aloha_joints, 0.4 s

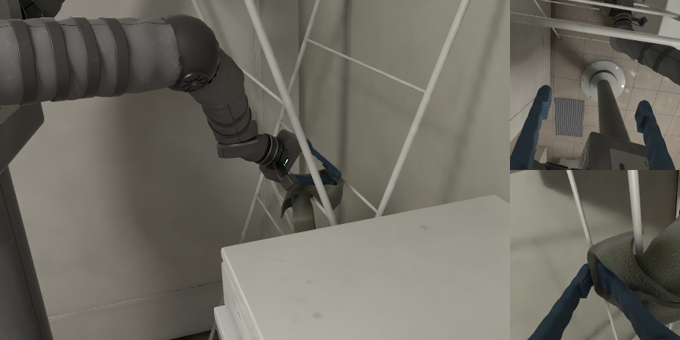R joints 90 -22 -138 66 -165 57 25, 651 225 845, 81 27 -51, -53 -3 -85, 4. L joints 127 51 -80 118 -105 143 -150, 330 218 1259, 0 0 -100, 16 -99 0, 124. Camera 404 -777 1328, 7 91 -41, 99 -10 -4
[2.213, 0.898, -1.393, 2.066, -1.840, 2.504, -2.625, 1.00, 1.564, -0.384, -2.410, 1.153, -2.874, 0.990, 0.439, 0.03]

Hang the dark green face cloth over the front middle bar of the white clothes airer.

[2.213, 0.898, -1.393, 2.066, -1.840, 2.504, -2.625, 1.00, 1.564, -0.384, -2.410, 1.153, -2.874, 0.990, 0.439, 0.11]
